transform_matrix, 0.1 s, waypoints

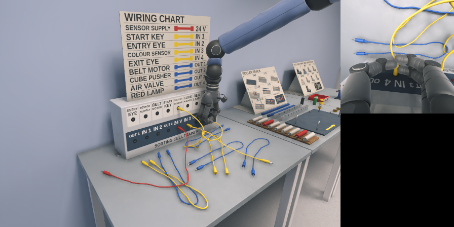R 733 -557 76, 4 -1 -100, 20 98 0, 0, tips 0 -11 159, 15 3 159, -15 11 161. Base. Camera 294 329 493, 58 -74 -36, -79 -61 -1
matrix: -0.979 0.201 0.041 0.733 0.201 0.980 -0.011 -0.557 -0.042 -0.003 -0.999 0.076; gripper: 0.000; thumb: 0.000 -0.011 0.159; index: 0.015 0.003 0.159; middle: -0.015 0.011 0.161
base: 0.000 0.000 0.000

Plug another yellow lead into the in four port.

matrix: -0.975 0.219 0.046 0.736 0.219 0.976 -0.009 -0.558 -0.047 0.001 -0.999 0.077; gripper: 0.001; thumb: 0.000 -0.014 0.158; index: 0.015 0.012 0.159; middle: -0.015 0.013 0.159
